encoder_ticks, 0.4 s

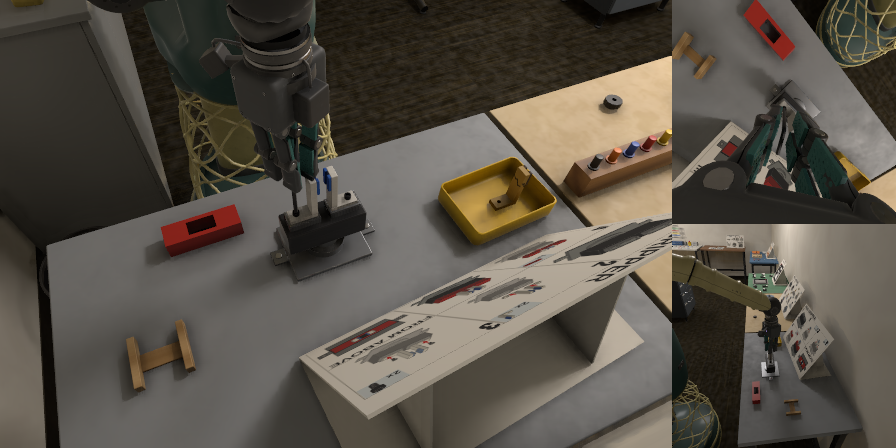R joints 160 -5 18 100 -2 -59 164, 692 -27 192, 0 0 -100, -57 82 0, 18. Torso joints 464. Camera 1069 -88 601, -55 17 -81, 30 96 0
3865,1996,2250,3182,2024,1371,3919,18,464

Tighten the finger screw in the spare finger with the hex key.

3869,1997,2249,3189,2025,1374,3918,18,464
